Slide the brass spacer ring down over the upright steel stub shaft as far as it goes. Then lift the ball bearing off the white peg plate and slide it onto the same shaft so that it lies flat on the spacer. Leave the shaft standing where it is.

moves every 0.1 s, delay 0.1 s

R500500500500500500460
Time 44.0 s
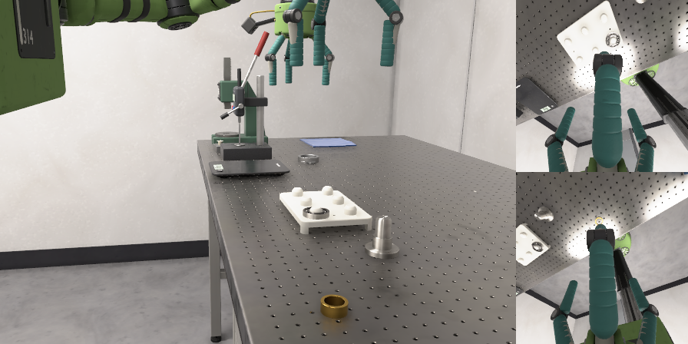C513 R522498383500600500517500401102e499450317 L518507475500600500517500402102e457468504

R501507500502506499460
R502518501506514497460
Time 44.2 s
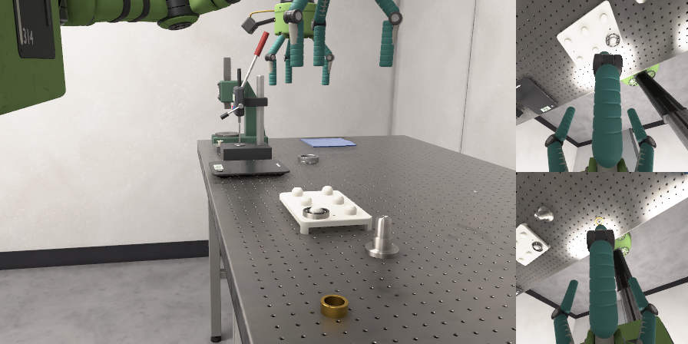C513 R522498383500600500517500401094e499450317 L518507475500600500517500402102e457468504

R503531502510524496475
R504540502513530494500
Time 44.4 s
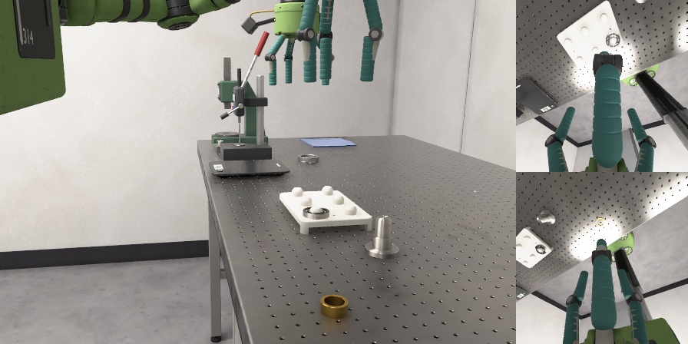C513 R522501383502600503510503401060e499450316 L518507476500600500517500402102e457468504

R505545502514534494500
R506549502514536493500
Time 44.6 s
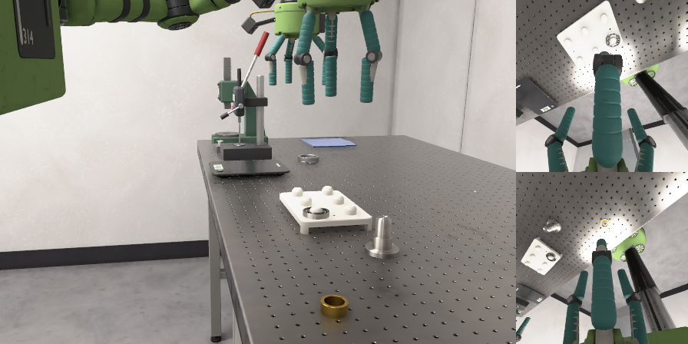C513 R523507383506599509494509401060e498453313 L518507475500600500517500402102e457468504

R506551503515536493500
R505552503515536493500
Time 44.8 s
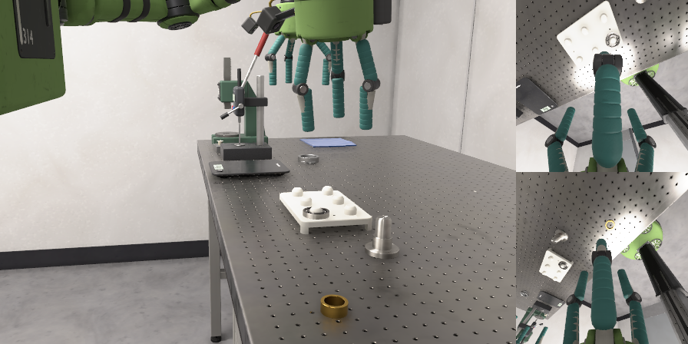C513 R524514383511598514476516404060e498457309 L518507475500600500517500402102e457468504

R505551502515536493500
R504550502515537493500e496526487
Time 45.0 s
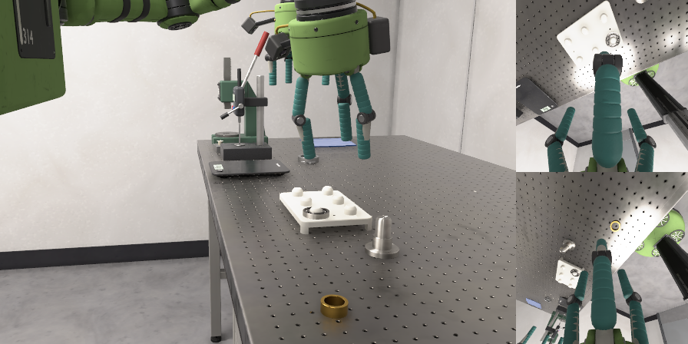C513 R525522384518597519460525412060e497462306 L518507475500600500517500402102e457468504

R504548501515537493500
R504547502516537493500
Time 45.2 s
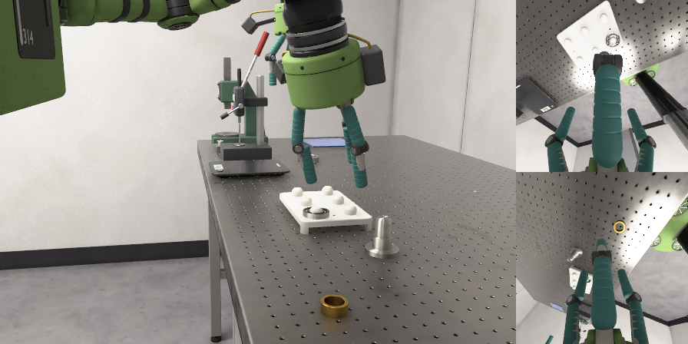C513 R526530384525594522445533423060e497466304 L518507475500600500517500402102e457468504

R503547502514532494500
R503548502511524496500
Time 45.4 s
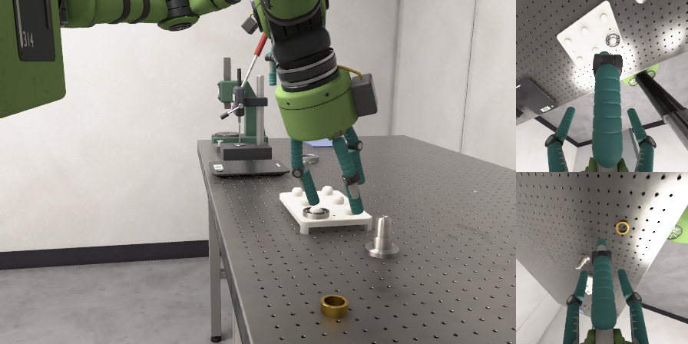C513 R527537384533591524433540438060e496470303 L518507475500600500517500402102e457468504

R502552501507515497500
R502555500
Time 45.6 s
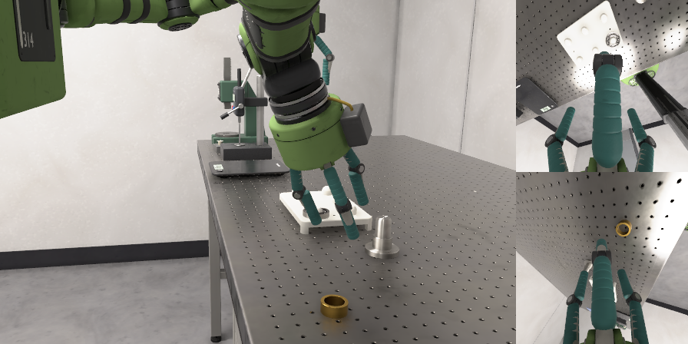C513 R527544385538589524426545450060e496475303 L518507475500600500517500402102e457468504

R501553500
R500547500
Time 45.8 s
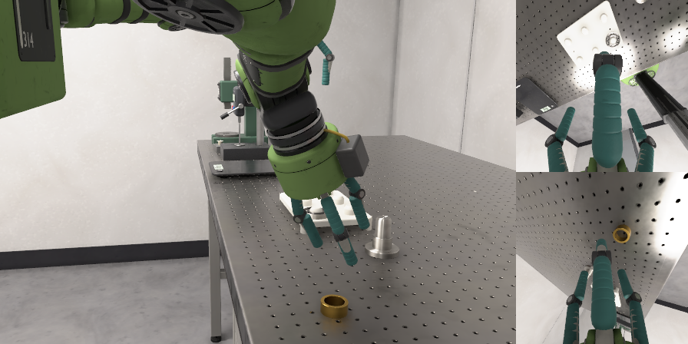C513 R527552385540588524425547454060e496481304 L518507475500600500517500402102e457468504

R500533500
R499520500
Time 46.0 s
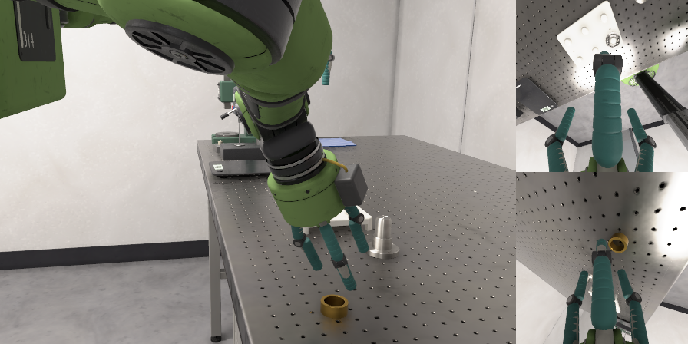C513 R527559385540588524425547454060e496485305 L518507475500600500517500402102e457468504

hold
R500503499500501500500
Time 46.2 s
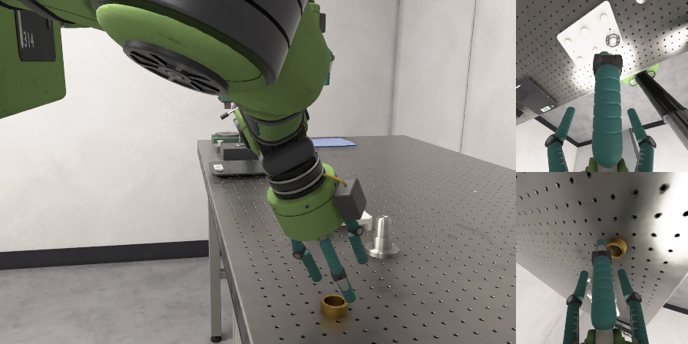C513 R527563385540588525425547454060e496488306 L518507475500600500517500402102e457468504

hold
hold
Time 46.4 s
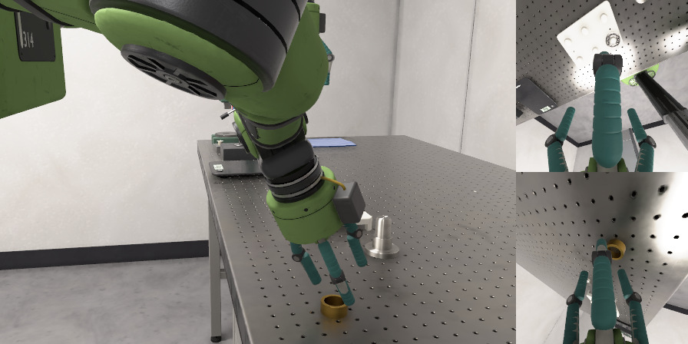C513 R527563385540588525425547454060e496488306 L518507475500600500517500402102e457468504

R500501500500500500500
R500507500
R500513500e500503503
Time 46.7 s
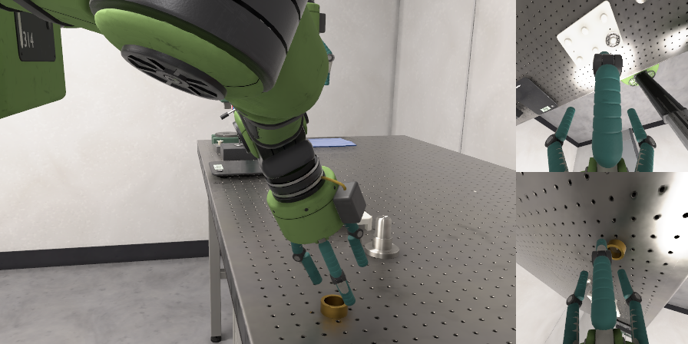C513 R527563385540588524424547455060e496488306 L518507475500600500517500402102e457468504

R500517500
R500518500
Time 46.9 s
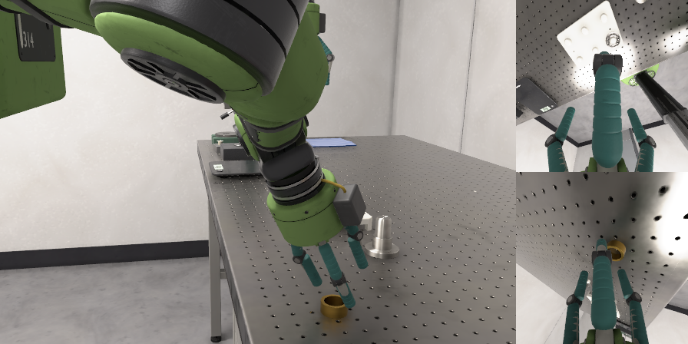C513 R527564385540588524424547455060e496489306 L518507475500600500517500402102e457468504

R500513500
hold
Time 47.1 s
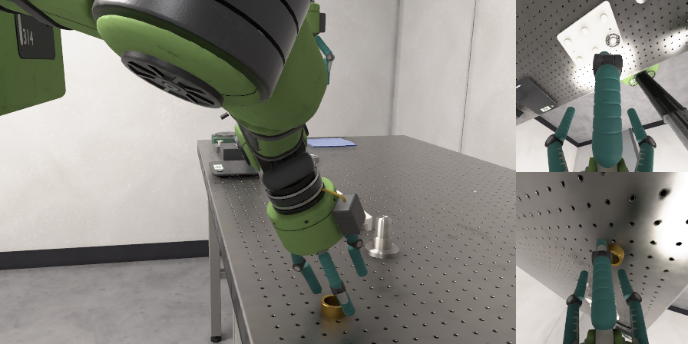C513 R527567385540588524424547454060e496490307 L518507475500600500517500402102e457468504

hold
hold
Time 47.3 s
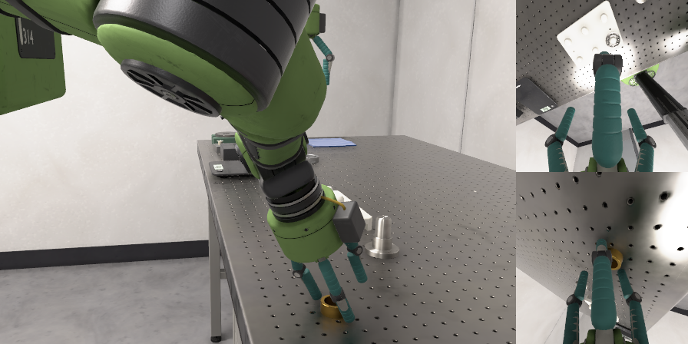C513 R527569385540588524424547454060e495491307 L518507475500600500517500402102e457468504

hold
R500500500500500500478
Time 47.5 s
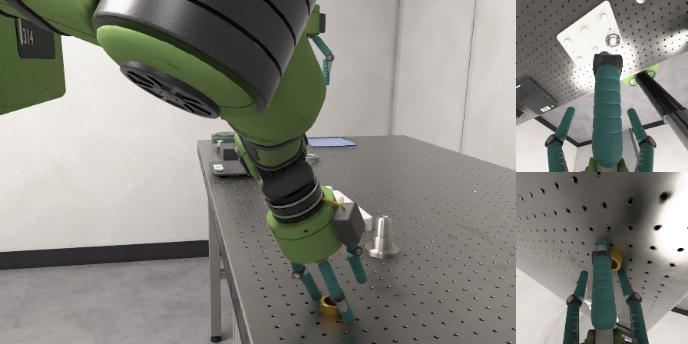C513 R527569385540588524424547454060e495491307 L518507475500600500517500402102e457468504

hold
hold
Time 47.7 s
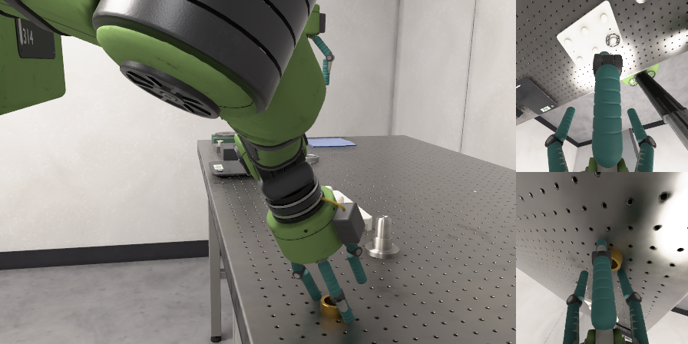C513 R527569385540588524424547454055e495491307 L518507475500600500517500402102e457468504

hold
hold
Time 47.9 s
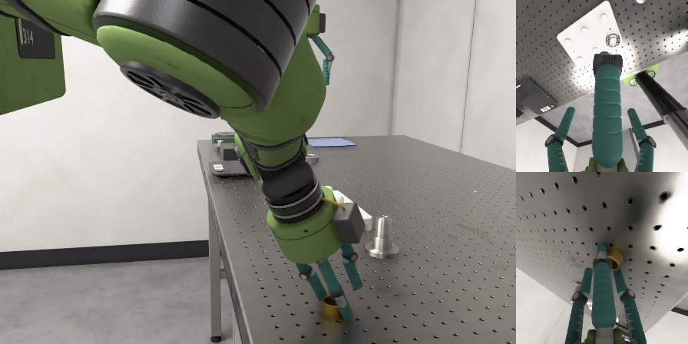C513 R527569385540588524424547454041e495491307 L518507475500600500517500402102e457468504

hold
R500487500500500500488
R501474502
R505457507
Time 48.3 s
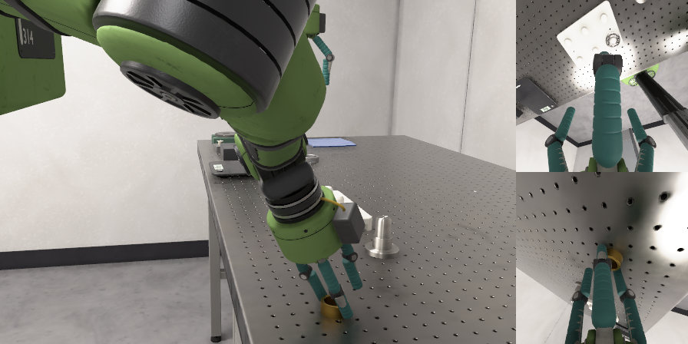C513 R527569385540588524424547454041e495491307 L518507475500600500517500402102e457468504

R509448515
R516448528500499500500
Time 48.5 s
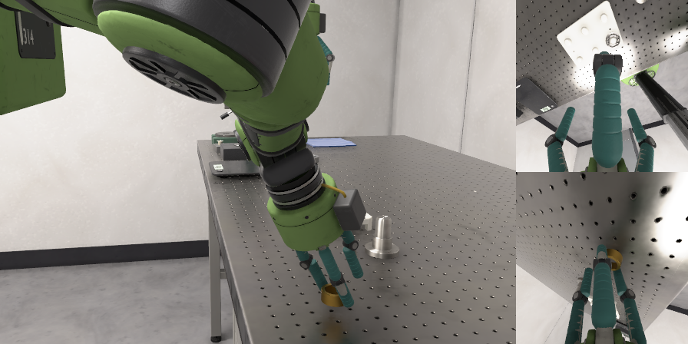C513 R528563385540588525424547455041e496488306 L518507475500600500517500402102e457468504

R522454540500497500500
R529466552500496500500
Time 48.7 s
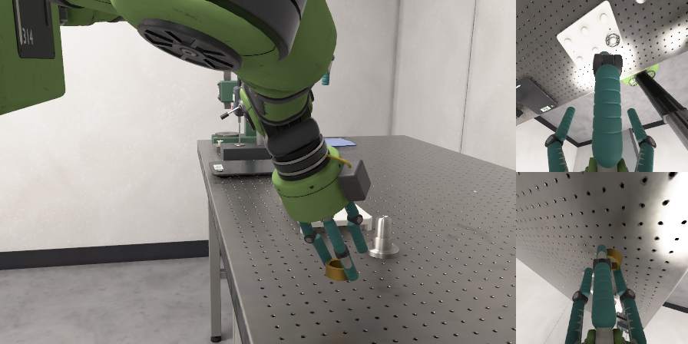C513 R529555388540588525425547455041e497484308 L518507475500600500517500402102e457468504

R534477560500496500500e519487555
R536487564500496500500
